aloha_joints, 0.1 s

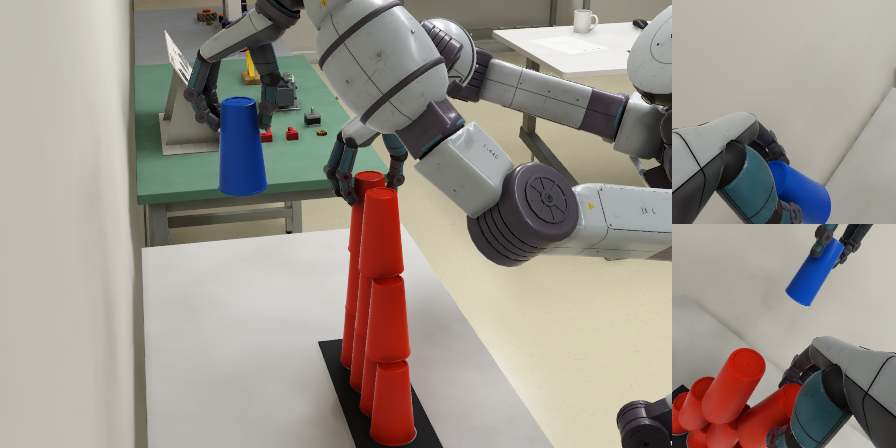R joints 139 19 -74 100 -107 87 -122, 722 146 382, 1 0 -100, 92 39 1, 51, tips 21 20 153, 30 92 155, 6 91 155. L joints 138 33 -48 63 63 -101 13, 909 301 558, 0 0 -100, -99 14 0, 51, tips 21 -20 153, 30 -91 154, 6 -91 154. Torso joints 273. Base. Camera 657 1653 964, 7 -92 -39, -100 -7 -2
[2.409, 0.572, -0.846, 1.094, 1.098, -1.761, 0.230, 0.43, 0.021, -0.020, 0.153, 0.030, -0.091, 0.154, 0.006, -0.091, 0.154, 2.421, 0.334, -1.300, 1.749, -1.868, 1.524, -2.135, 0.43, 0.021, 0.020, 0.153, 0.030, 0.092, 0.155, 0.006, 0.091, 0.155, 0.273, 0.000, 0.000, 0.000]

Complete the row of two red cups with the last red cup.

[2.409, 0.572, -0.846, 1.093, 1.098, -1.761, 0.229, 0.30, 0.021, -0.026, 0.153, 0.030, -0.089, 0.154, 0.006, -0.089, 0.154, 2.419, 0.333, -1.301, 1.751, -1.870, 1.522, -2.133, 0.30, 0.021, 0.023, 0.153, 0.030, 0.090, 0.155, 0.006, 0.089, 0.154, 0.273, 0.000, 0.000, 0.000]
